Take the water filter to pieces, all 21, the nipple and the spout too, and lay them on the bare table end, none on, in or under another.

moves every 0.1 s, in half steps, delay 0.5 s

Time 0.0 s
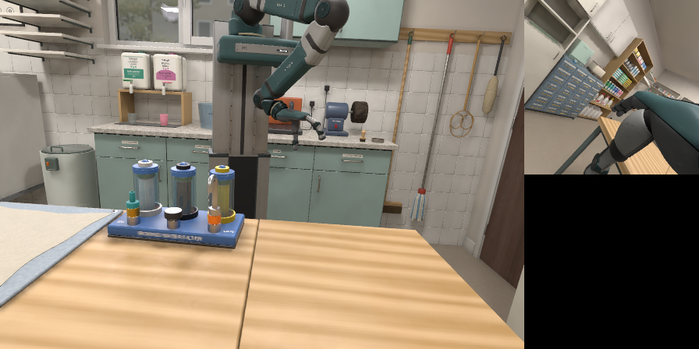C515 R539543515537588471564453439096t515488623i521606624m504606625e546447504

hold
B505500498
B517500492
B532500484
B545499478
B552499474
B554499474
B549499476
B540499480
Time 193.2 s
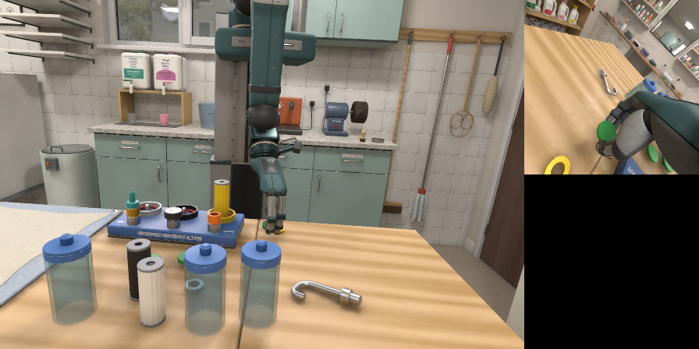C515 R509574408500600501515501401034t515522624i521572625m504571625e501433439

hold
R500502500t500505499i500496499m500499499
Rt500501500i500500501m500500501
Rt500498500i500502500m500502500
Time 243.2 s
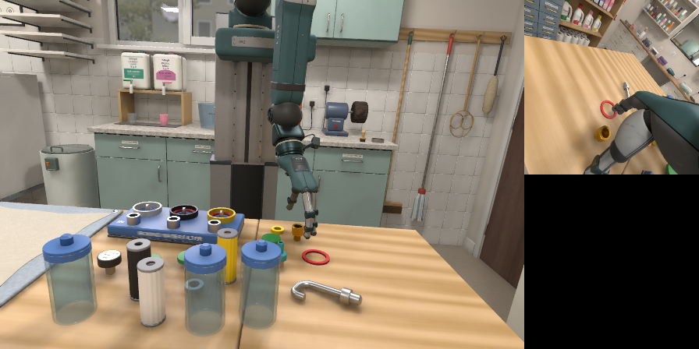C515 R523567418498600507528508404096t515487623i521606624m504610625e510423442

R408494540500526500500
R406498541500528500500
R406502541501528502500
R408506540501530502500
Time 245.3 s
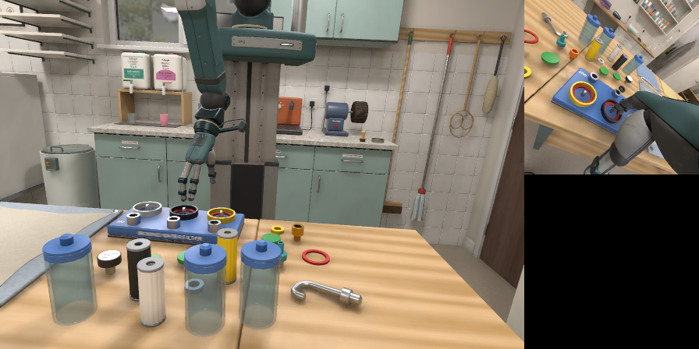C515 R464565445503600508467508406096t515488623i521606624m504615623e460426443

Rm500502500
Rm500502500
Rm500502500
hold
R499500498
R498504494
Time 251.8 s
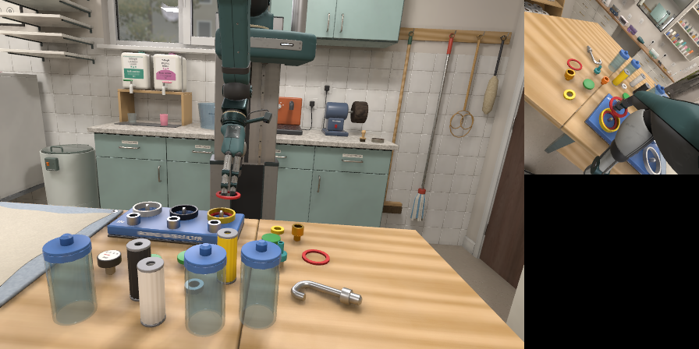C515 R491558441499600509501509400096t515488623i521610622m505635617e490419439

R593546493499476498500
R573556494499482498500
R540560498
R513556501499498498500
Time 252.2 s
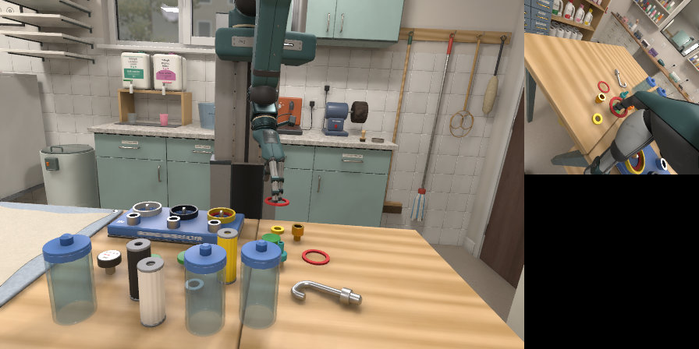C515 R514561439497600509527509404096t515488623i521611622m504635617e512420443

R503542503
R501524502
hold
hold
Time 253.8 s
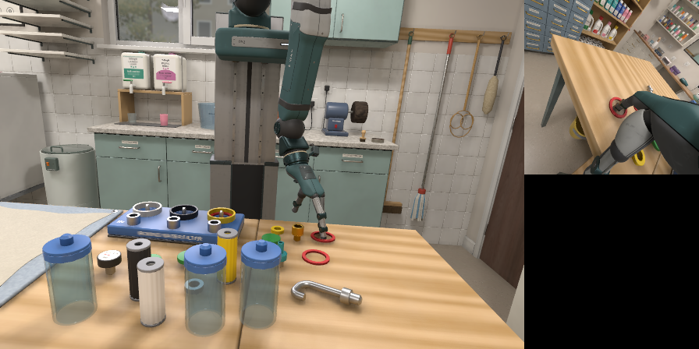C515 R532579437497600508542508410096t515486622i520609623m505634618e524437446

R467444504500508500500t500502501i500499500m500487503
R441448507500516500500t500502501m500487503
R418460509501522502500t500502501m500490502
R404472510501526502500m500494501
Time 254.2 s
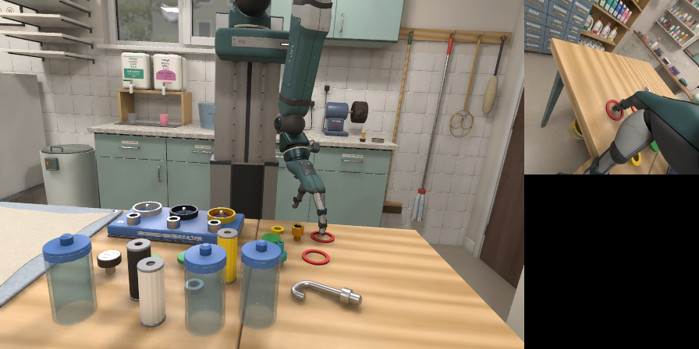C515 R532574437497600508542508410096t515484622i521607624m504625621e524432446

R400482511500530500500
R398490512500532500500m500498500
R395496511501532502500
R397502510501532502500
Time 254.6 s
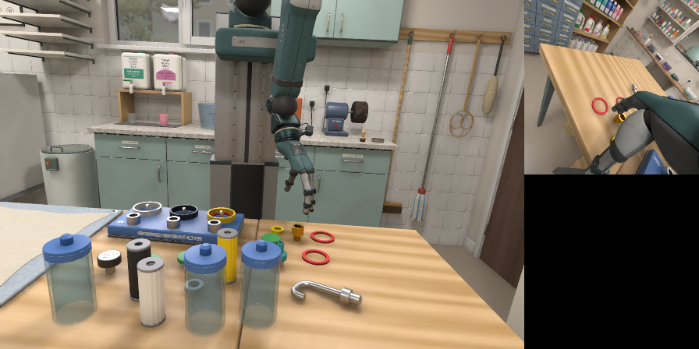C515 R520563438497600508532508406096t515487623i521606624m504610625e515422443

R406510511501530502500
R427518510500524500500
R451520505500516500500
R475514501
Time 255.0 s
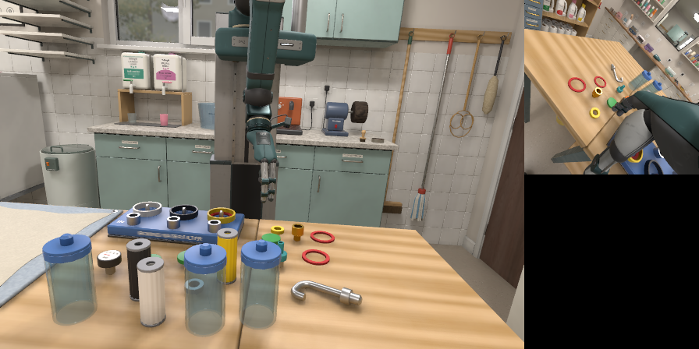C515 R499561441500600508509508401096t515487623i521606624m504607625e495421439

hold
hold
R498498501500500500500
Ri500499501m500507499
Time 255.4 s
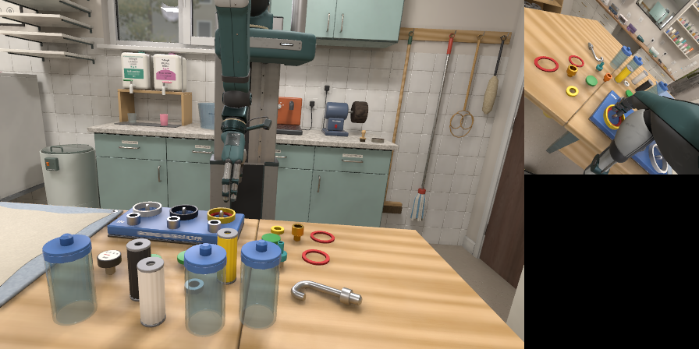C515 R484564443501600508491509401096t515487623i521606624m504607625e480426439

Rm500509498
Rm500509497
Rm500507498
hold
Rm500503500
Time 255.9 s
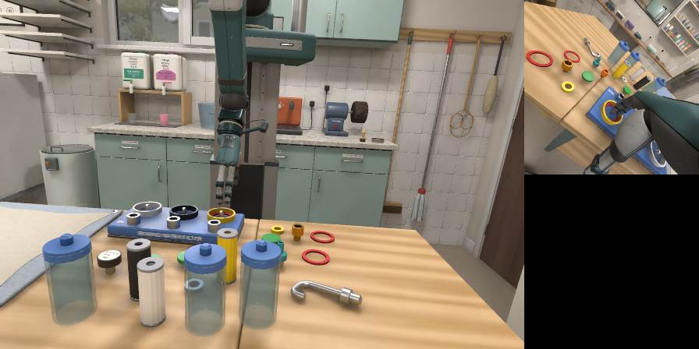C515 R483564443501600509490509401096t515487623i521606624m504607625e478426439

Rm500503500
Rm500503500
Rm500503500
hold
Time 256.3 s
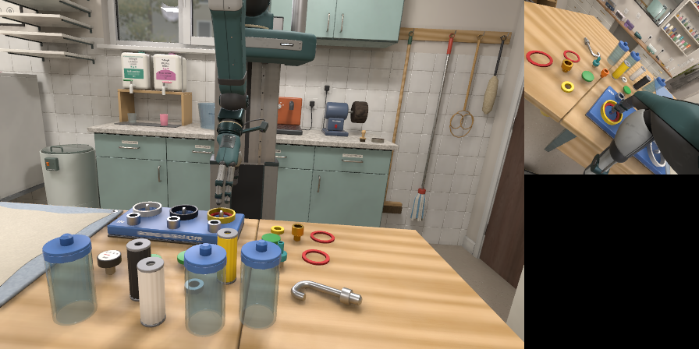C515 R483564443501600509490509401096t515487623i521605624m504618622e478426439

hold
R499508496
R498514494
R498516494
R499516498
R500518500
R500520500498500501500
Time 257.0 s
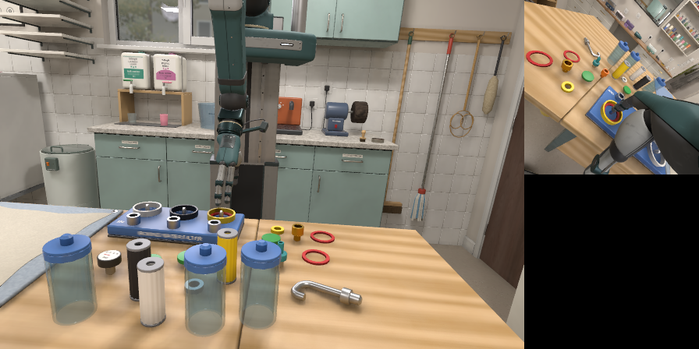C515 R483565443501600509490509401096t515487623i521605624m504624622e478427439

R500518500
R500514500m500499500
R501512502m500500499
R501510502m500499499
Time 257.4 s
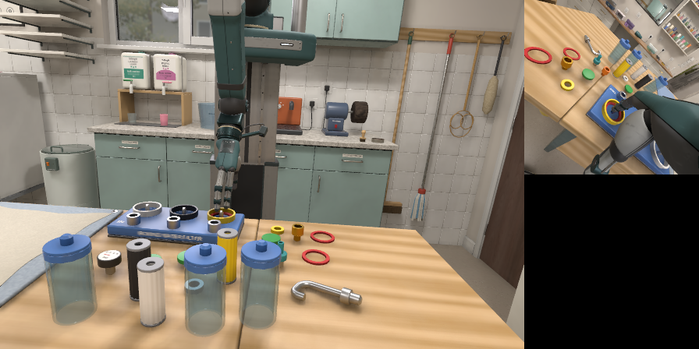C515 R482568442501600509490509401096t515487623i521605624m504624622e478430439

R501508502m501498500
R500506504
R500504506m502497502
Rm502498502
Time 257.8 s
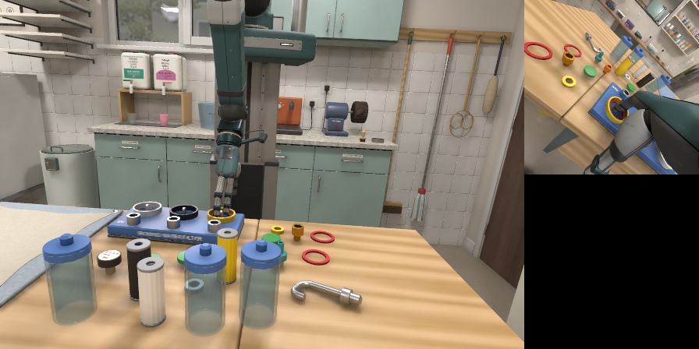C515 R482572442501600508490508401096t515487623i521605624m504624622e478434439

Ri500499500
Rm502497502
Rm502495502
Rm501494503
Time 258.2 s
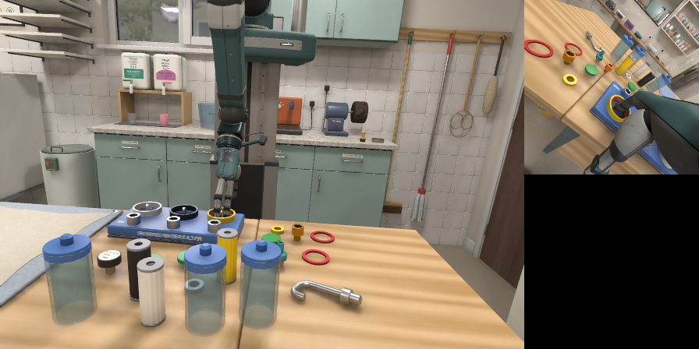C515 R482573443500600507490507401096t515487623i521606624m504624621e478435439

Rm501504498
Rm501507497
hold
Rm500506496
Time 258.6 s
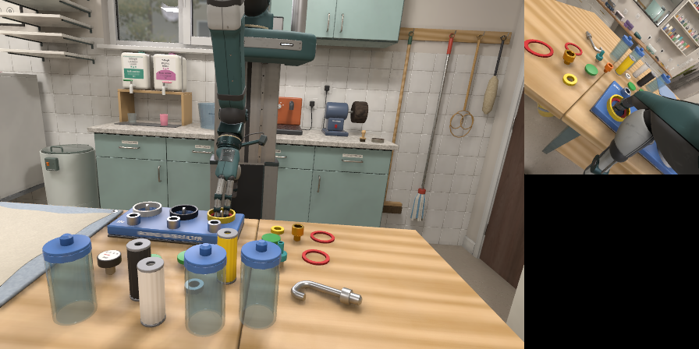C515 R482573443500600507490507401096t515487623i521607623m504625621e478435439

R501502502i500498501m499505497
hold
Rm498504498
hold
Rm497505497
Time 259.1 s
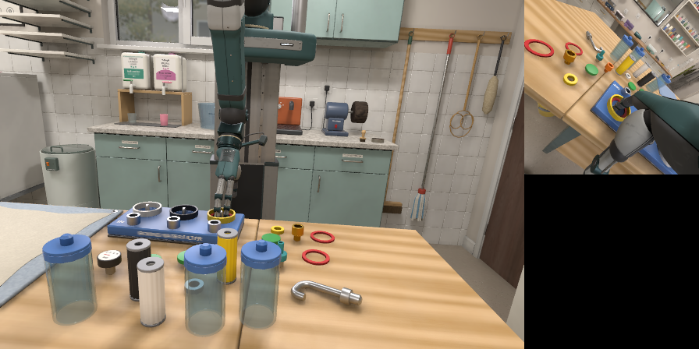C515 R482573443500600507490507401096t515487623i521608623m505632618e478436439

Rm496505496
Rm496506496
Rm496506496
Ri501497501m496505496
Rm497505497
Rm498504497
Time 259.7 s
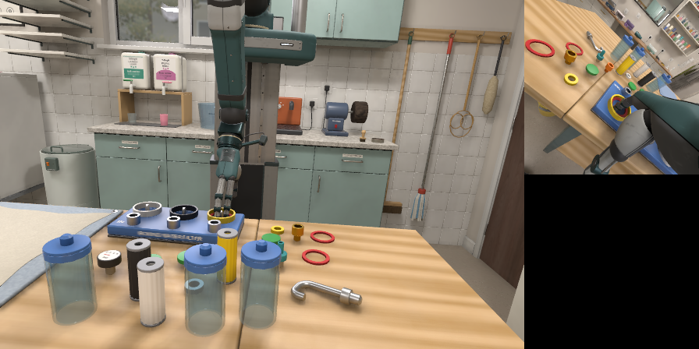C515 R483573443500600507490507401096t515487623i521609623m505634617e478436439

R497500499m499504497
R497498499m499505497
R500496500i500498501m500504497
R500492500
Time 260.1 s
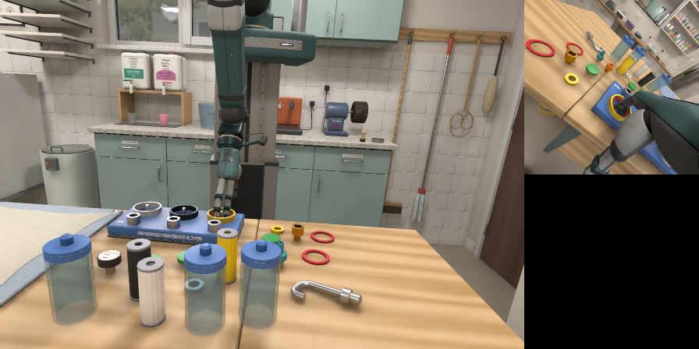C515 R483573443500600507490507401096t515487623i520610622m504634617e478436439

R500486500
R500482500i501497501m499502499
R498482501m499501500
R498482501m498499501
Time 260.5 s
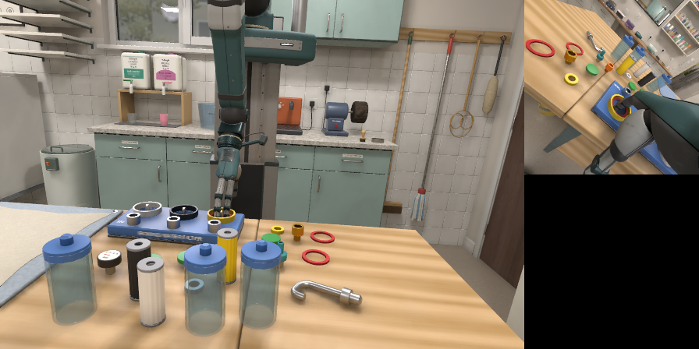C515 R483573443500600508490508401096t515487623i520610622m505634617e478435439

R500482500
hold
R500496500m498502499
Rm499503499
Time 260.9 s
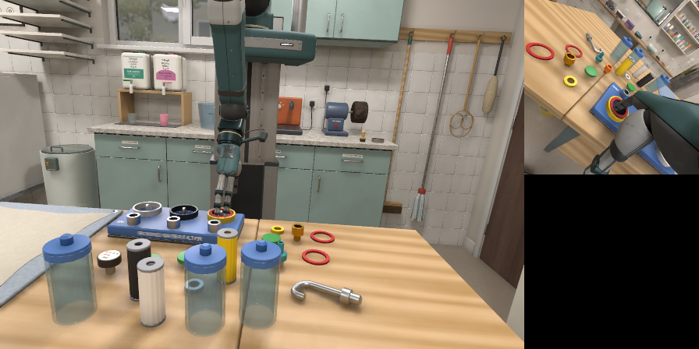C515 R483570443501600508490508401096t515487623i520609623m505635616e478431439

Rm500504498
Ri501498501m500505496
R504494499m500504497
R511478496500496500500
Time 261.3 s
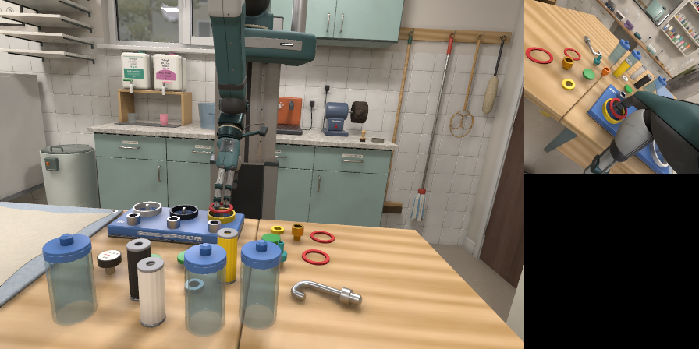C515 R482567443500600508490508401096t515487623i520609623m504633618e478429439

R530468489500490500500
R556468479500480500500m498502498
R577476472500474500500
R588486467500472500500m497502499
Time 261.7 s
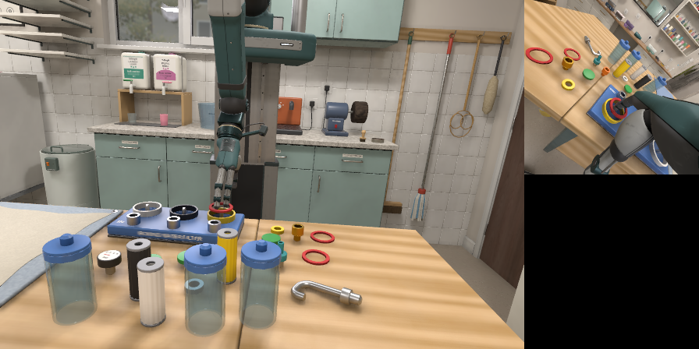C515 R482567443501600508490508401096t515487623i521610623m505635617e478428439

R593496468500472500500m498501500
R594504467502474499500m498500500
R594510467500476500500
R594514467499476498500m499502499
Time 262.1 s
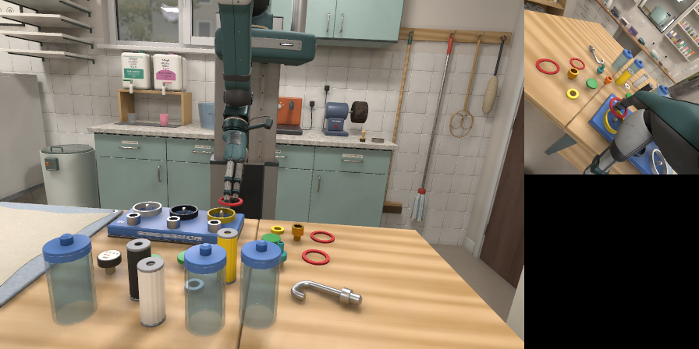C515 R491560440500600508501508400096t515487623i521609623m505635616e490420439

R594520467499478498500
R593524468500480500500m500503498
R588532472500482500500m501504498
R583540471499484498500
